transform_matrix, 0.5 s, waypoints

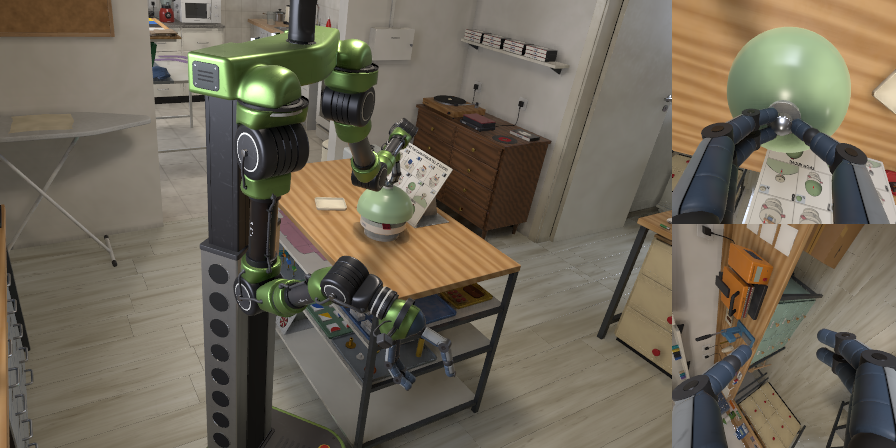R 502 -363 385, 61 -13 -78, -79 0 -62, 72, tips 0 -45 145, 12 44 147, -12 44 147. L 71 821 243, 7 -5 -100, -86 51 -8, 13, tips 0 15 145, 12 -15 146, -12 -14 146. Base. Camera 577 -1159 1093, -30 83 -47, 92 38 9
right matrix: -0.074 -0.785 0.615 0.502 -0.992 -0.005 -0.125 -0.363 0.101 -0.619 -0.779 0.385; gripper: 0.072; thumb: 0.000 -0.045 0.145; index: 0.012 0.044 0.147; middle: -0.012 0.044 0.147
left matrix: -0.508 -0.859 0.068 0.071 -0.861 0.506 -0.049 0.821 0.007 -0.084 -0.996 0.243; gripper: 0.013; thumb: 0.000 0.015 0.145; index: 0.012 -0.015 0.146; middle: -0.012 -0.014 0.146
base: 0.000 0.000 0.000

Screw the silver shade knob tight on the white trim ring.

right matrix: -0.074 -0.785 0.615 0.503 -0.992 -0.003 -0.124 -0.363 0.099 -0.620 -0.779 0.384
left matrix: -0.984 -0.181 0.011 0.071 -0.181 0.981 -0.065 0.822 0.001 -0.066 -0.998 0.243; gripper: 0.000; thumb: 0.000 -0.005 0.136; index: 0.012 -0.003 0.141; middle: -0.012 0.001 0.140
base: 0.000 0.000 -0.001
